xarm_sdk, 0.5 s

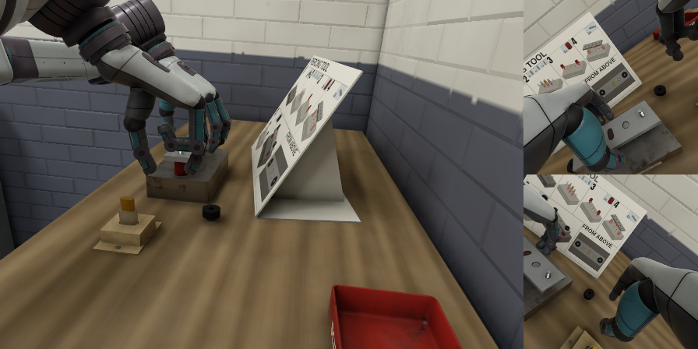R 603 292 120, 0 1 -100, 81 58 0, 23, tips 22 28 153, 23 88 155, 8 55 92. L 498 481 91, 0 0 -100, -93 -36 0, 64, tips 21 -16 153, 30 -100 155, 6 -101 154. Base. Camera 950 -107 308, -41 84 -36, 89 46 7
right.set_servo_cartesian([602.7, 291.9, 119.5, 179.8, -0.3, 125.5])
right.set_gripper_position(165)
right.move_thumb(21.8, 27.9, 153.1)
right.move_index(22.5, 88.0, 154.8)
right.move_middle(8.1, 54.8, 92.4)
left.set_servo_cartesian([497.9, 481.3, 90.8, -179.9, 0.0, -68.8])
left.set_gripper_position(460)
left.move_thumb(21.4, -15.6, 153.3)
left.move_index(30.2, -100.2, 155.1)
left.move_middle(5.9, -100.5, 154.3)
base.move(0.0, 0.0, 0.0)

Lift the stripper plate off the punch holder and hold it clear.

right.set_servo_cartesian([602.8, 291.3, 119.0, 179.9, -0.3, 125.5])
right.set_gripper_position(170)
right.move_thumb(21.9, 27.7, 153.2)
right.move_index(22.4, 87.7, 154.8)
right.move_middle(8.0, 55.0, 92.2)
left.set_servo_cartesian([497.9, 481.1, 90.8, -179.9, 0.0, -68.8])
left.set_gripper_position(351)
left.move_thumb(21.4, -25.5, 153.3)
left.move_index(30.2, -91.4, 155.0)
left.move_middle(5.9, -91.9, 154.3)
base.move(-0.1, -0.2, 0.0)
